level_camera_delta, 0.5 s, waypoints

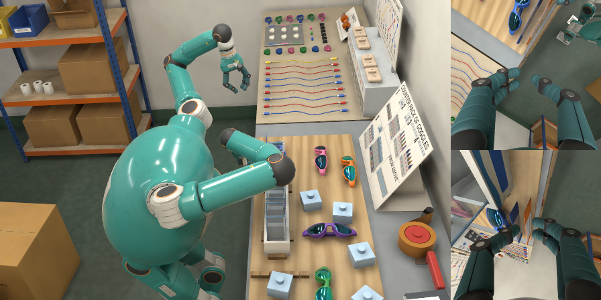R -11 1144 1438, 32 80 51, -94 34 5, 19, tips 0 -18 145, 12 18 147, -12 18 147. L -47 952 1646, 18 98 -1, -89 16 -42, 16, tips 0 17 145, 12 -16 146, -12 -16 147. Base. Camera 1220, -6 60 79, 99 11 0

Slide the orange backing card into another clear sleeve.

R500532501500500500501t500501500i500500500 L500500500500500500499t500500500i500501500m500500500 B500500500
